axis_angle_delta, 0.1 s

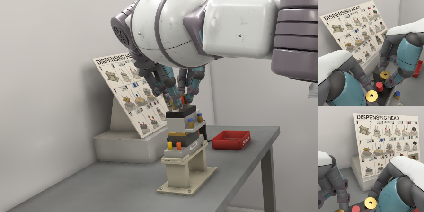R 797 247 231, 22 34 -91, 85 -52 1, 12, tips 21 35 153, 24 78 154, 9 56 79. L 787 320 232, -21 -35 -91, -86 52 0, 9, tips 21 -38 153, 23 -80 155, 9 -54 79. Camera 199 1113 404, 61 -77 -18, -79 -60 -11

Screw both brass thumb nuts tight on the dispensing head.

right position: 0.1 -0.1 0.0; rotation: -0.02 0.02 1.00 17.2; gripper: 1.3; thumb: 0.1 0.0 0.0; index: 0.0 0.1 0.0; middle: 0.0 0.0 0.0
left position: -0.2 0.0 0.1; rotation: 0.00 0.00 1.00 17.3; gripper: 1.1; thumb: 0.0 0.2 0.0; index: 0.0 -0.2 0.0; middle: 0.0 0.0 0.0
